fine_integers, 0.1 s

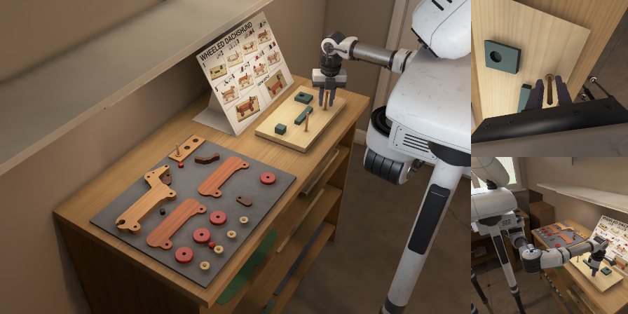R 576 -422 58, 0 0 -100, -87 -49 0, 24. Base. Camera 88 900 956, 42 -64 -64, -84 -54 -1
57576,-42190,5767,27136,-15817,17,2407,0,0,0

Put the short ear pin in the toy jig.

57574,-42189,7767,27139,-15832,48,2407,1,-3,0
